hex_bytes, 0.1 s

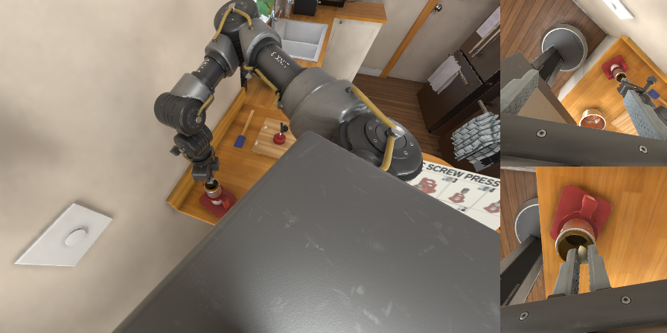R -143 529 291, 0 100 0, 4 0 100, 13. L -253 115 34, 0 100 0, -11 0 99, 110. Base. Head -49 57. Camera 1626, 0 84 54, 100 0 0

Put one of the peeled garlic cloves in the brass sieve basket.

8098018407F1800800E9D800800800800800800000800800800800800
